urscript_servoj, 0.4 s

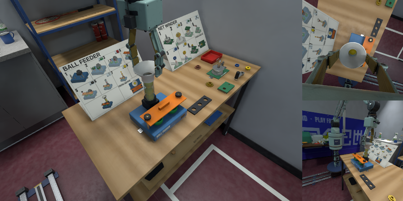R joints -11 44 92 0 45 1, 857 162 282, 0 0 -100, 16 -99 0, 107. Torso joints 255. Base. Camera 525 -275 626, 44 57 -70, 74 -67 -8
servoj([-0.1931, 0.7608, 1.6000, 0.0035, 0.7838, 0.0253])
rq_move(99)
set_torso([0.255])
set_base([0.000, 0.000, 0.0000])

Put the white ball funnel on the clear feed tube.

servoj([-0.1938, 0.7666, 1.6057, 0.0028, 0.7710, 0.0264])
rq_move(113)
set_base([0.000, 0.000, -0.0003])
